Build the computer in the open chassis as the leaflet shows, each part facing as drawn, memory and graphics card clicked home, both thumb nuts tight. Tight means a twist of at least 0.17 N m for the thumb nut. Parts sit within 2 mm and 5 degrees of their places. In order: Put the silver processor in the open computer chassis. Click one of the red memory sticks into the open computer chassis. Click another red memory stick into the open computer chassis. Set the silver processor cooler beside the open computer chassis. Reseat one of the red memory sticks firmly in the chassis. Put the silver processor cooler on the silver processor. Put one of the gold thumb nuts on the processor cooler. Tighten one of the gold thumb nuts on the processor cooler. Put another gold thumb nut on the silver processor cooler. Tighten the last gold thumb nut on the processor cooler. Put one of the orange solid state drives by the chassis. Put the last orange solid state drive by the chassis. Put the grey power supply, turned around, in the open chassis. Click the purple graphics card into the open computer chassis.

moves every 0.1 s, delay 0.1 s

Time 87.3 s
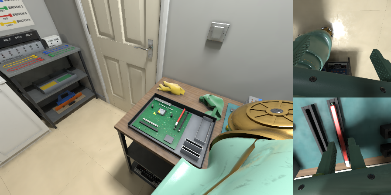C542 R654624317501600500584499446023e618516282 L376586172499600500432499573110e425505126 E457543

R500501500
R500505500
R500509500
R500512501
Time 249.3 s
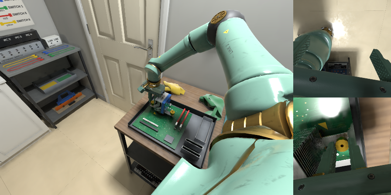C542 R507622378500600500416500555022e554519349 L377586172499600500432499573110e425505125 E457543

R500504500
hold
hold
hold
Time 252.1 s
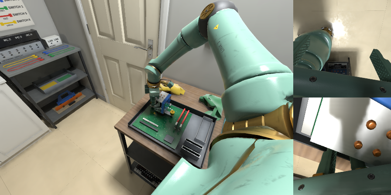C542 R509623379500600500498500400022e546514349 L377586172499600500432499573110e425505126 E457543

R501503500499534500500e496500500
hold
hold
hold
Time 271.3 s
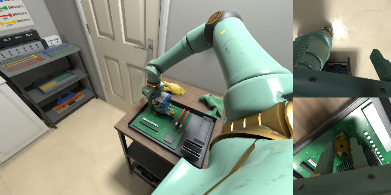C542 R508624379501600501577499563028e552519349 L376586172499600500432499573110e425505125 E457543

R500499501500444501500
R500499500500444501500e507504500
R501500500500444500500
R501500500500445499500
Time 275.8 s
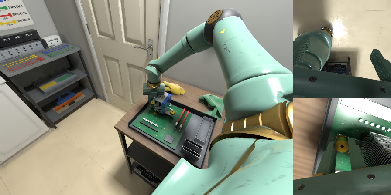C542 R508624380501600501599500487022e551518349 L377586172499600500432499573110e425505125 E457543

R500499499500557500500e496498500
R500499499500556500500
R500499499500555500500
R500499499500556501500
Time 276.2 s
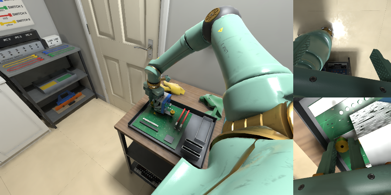C542 R509624379501600500551500414022e549516349 L377586172499600500432499573110e425505125 E457543

R500499499500555501500
R500498500500555500500
R500498500500552500500e495498500
R499498500500533500500
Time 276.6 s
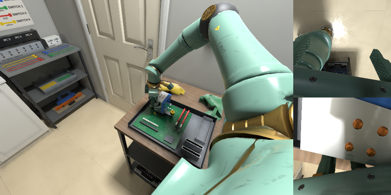C542 R509624378500600500483500401022e547515349 L377586172499600500432499573110e425505125 E457543

R499498500500513500500
hold
hold
R500498500500500501515
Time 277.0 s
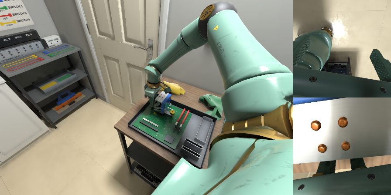C542 R509624378500600500455500411022e546515349 L377586172499600500432499573110e425505125 E457543

R500498500500500501506
hold
hold
hold
hold
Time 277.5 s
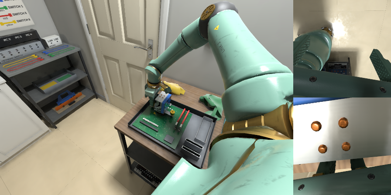C542 R509624378500600500455500411024e547515349 L377586172499600500432499573110e425505125 E457543

hold
hold
hold
hold
R500500500500478500500
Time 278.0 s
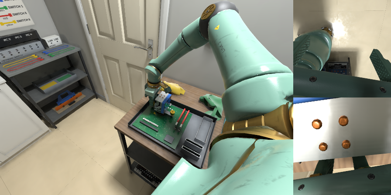C542 R509624378500600500455499411028e547515349 L377586172499600500432499573110e425505125 E457543

R500500500500455500500
R501500500500445500500
R500500499500444500500
R500500499500444499500
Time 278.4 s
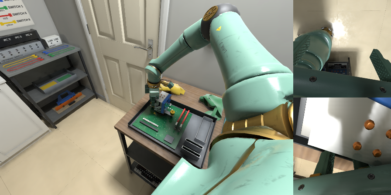C542 R509624379500600499514499401028e548516349 L377586172499600500432499573110e425505125 E457543

R500500500500444500500
R501500500500444500500
R501500500500444500500
R500500500500444500500
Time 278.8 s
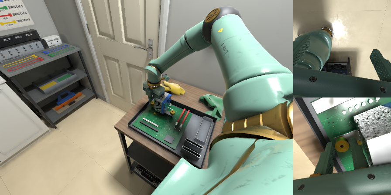C542 R509624379501600500581499442028e550517349 L377586172499600500432499573110e425505125 E457543

R500500500500445500500
R501499500500444500500e506503500
R500499500500444500500
R500500500500444500500
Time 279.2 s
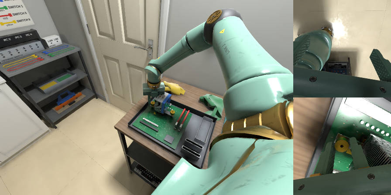C542 R508624380501600500598499518028e552519349 L377586172499600500432499573110e425505125 E457543

R500500499500445500500
R500500499500445501500
R500499500500444501500
R500500500500444500500e506504500
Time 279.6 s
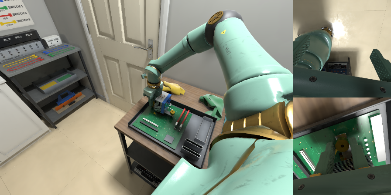C542 R507624379500600501555499584028e553519349 L377586172499600500432499573110e425505125 E457543

R500500500500445500500
R500500500500444500500
R501499500500444500500
R501499500500445500500
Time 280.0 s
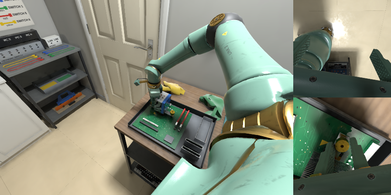C542 R507624379500600501477499597028e554521349 L376586172499600500432499573110e425505125 E457543

R501499500500445500500
R500500500500445500500
R500500500500445500500
R500500500500444500500e502502500
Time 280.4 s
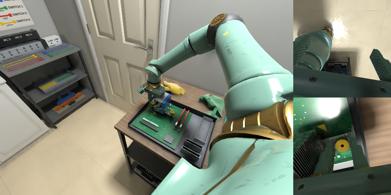C542 R507624378499600500414499551028e554521349 L376586172499600500432499573110e425505125 E457543

R500500500500444500500
R500500500500444499500
R500499500500448499500
R500500500500466500500
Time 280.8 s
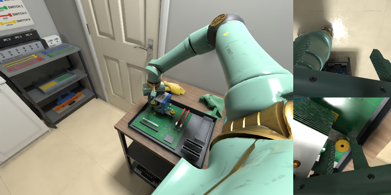C542 R508624378500600500403500474028e555521349 L377586172499600500432499573110e425505125 E457543

hold
R500500500500498500500
R500499499
hold
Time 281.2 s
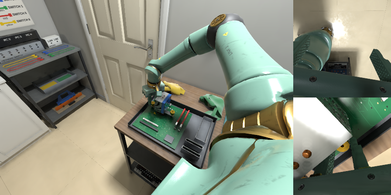C542 R508624378500600500411499454028e554521349 L377586172499600500432499573110e425505125 E457543

R501499500500500500472
hold
R500499500
hold
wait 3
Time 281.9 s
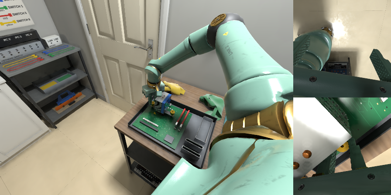C542 R508624378500600500411500454023e555521349 L377586172499600500432499573110e425505125 E457543

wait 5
R500498500500522500500e504502500
R500498500500545500500
R501499500500555500500
R500499500500555500500
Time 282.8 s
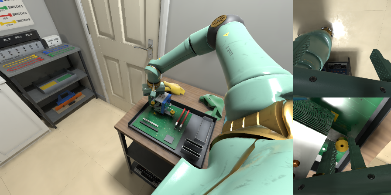C542 R508624378500600500400500494022e555522349 L377586172499600500432499573110e425505125 E457543

R500499500500555500500
R501499500501556500500
R501499500501555500500
R501499500500555500500e501500500
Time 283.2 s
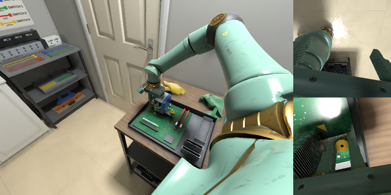C542 R507624378500600500426500567022e554521349 L377586172499600500432499573110e425505125 E457543

R501499500500555500500
R501499500500555500500
R500499500500556500500
R500499500501555500500e501500500
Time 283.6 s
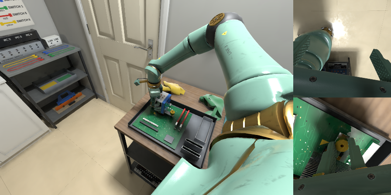C542 R507624379500600500496500600022e554521349 L377586172499600500432499573110e425505125 E457543

R500499500501555500500
R501499500500556500500
R501499500500555500500
R501499500500556500500
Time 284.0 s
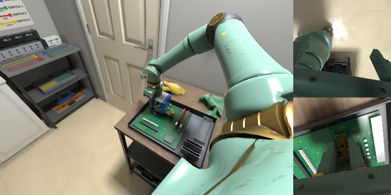C542 R507624379500600500569499572022e554520349 L376586172499600500432499573110e425505125 E457543

R500499500500555500500
R500499500500552500500
R500499500500533500500
R500499500500513500500
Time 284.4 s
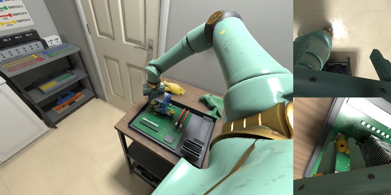C542 R508624379500600500600500506022e552519349 L376586172499600500432499573110e425505125 E457543

hold
hold
R500499500500513500500
R501499500500526500500
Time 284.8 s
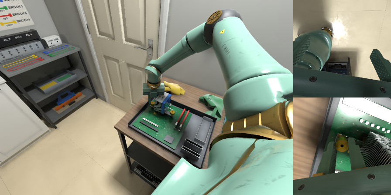C542 R508624379500600500600500500022e552519349 L376586172499600500432499573110e425505125 E457543

R501499500500531500500
R501498500500531500500e501500500
R501498501500531500500
R501498501500532500500
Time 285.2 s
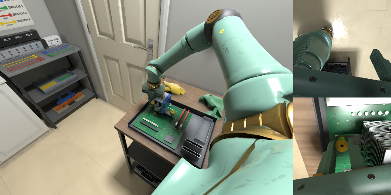C542 R509624379500600500590500456022e551518349 L377586172499600500432499573110e425505125 E457543

R500498501500532500500
R500498501500532500500
R500498501500532499500
R500498501500530499500
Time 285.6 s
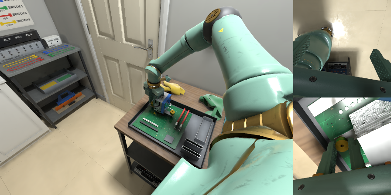C542 R509624379500600499562499421022e550518349 L377586172499600500432499573110e425505125 E457543

R500498501501519500500
R500498501501508500500
hold
R500498500500501500500
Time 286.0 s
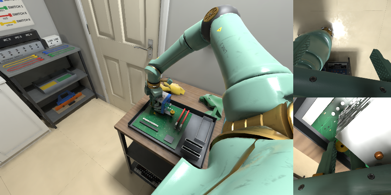C542 R509624379501600500543499410022e549517349 L377586172499600500432499573110e425505125 E457543

R500498501500503500500
R500498501500511500500
R500498501500521500500
R500498501500526501500e502500500
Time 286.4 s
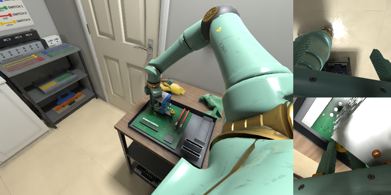C542 R509624379501600499534499406023e549516349 L377586172499600500432499573110e425505125 E457543

R499499501501525501500
R499499501501516500500
R499499501500507500500
hold
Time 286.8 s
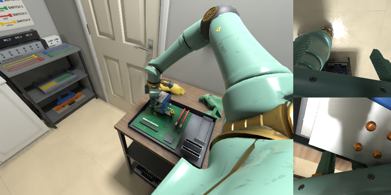C542 R509624379501600499506499400024e548516349 L376586172499600500432499573110e425505125 E457543

hold
R500499501501512500500
R500499501501523500500
R499499500500528500500
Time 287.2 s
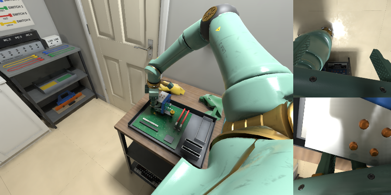C542 R509624378501600499494500400024e548516349 L376586172499600500432499573110e425505125 E457543

R500499500500527500500
R500499500500517500500
hold
hold
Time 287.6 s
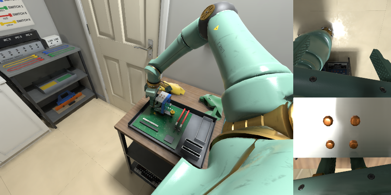C542 R509624378500600499465499406023e547515349 L376586172499600500432499573110e425505125 E457543

R500499500501501500514
R500499500501501500506
hold
R501500500
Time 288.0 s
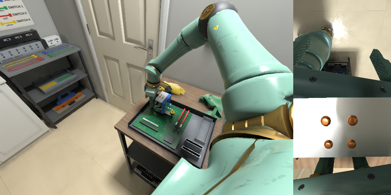C542 R509624378500600500464500407028e546515349 L376586172499600500432499573110e425505125 E457543

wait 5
R500493501
R499485501
R499475501500498500500
R499470501499495500500e512485494
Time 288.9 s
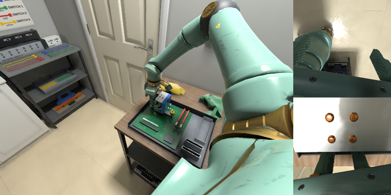C542 R508621379500600500464500407028e547513348 L376586172499600500432499573110e425505125 E457543

R499467501499494500500e513484493
R500467500500493500500e512483492
R500467499500492500500
R504468499500491500500
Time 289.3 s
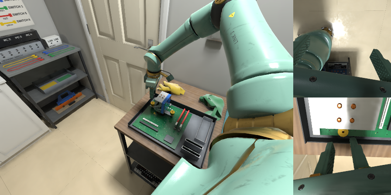C542 R508608379500600500472500404028e552506345 L376586172499600500432499573110e425505125 E457543

R514477498500490500500
R523486495500489500500
R524492495499490499500
R519495496499492499500
